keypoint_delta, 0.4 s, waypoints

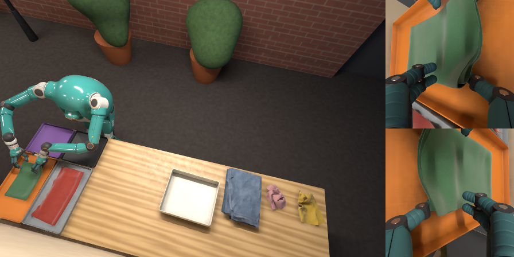R -1230 1636 544, 20 74 -64, -17 -62 -77, 42, tips 0 -30 145, 12 29 146, -12 29 147. L -1102 1636 513, -50 73 -47, 17 62 77, 43, tips 0 31 145, 12 -30 146, -12 -29 146. Base. Camera 2483, 5 87 48, 100 -5 0

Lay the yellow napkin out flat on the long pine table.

R506484527500502504499496497t500500500i500500500m500500500 L507482527498497497500503504t500500500i500499500m500500500 B500500500
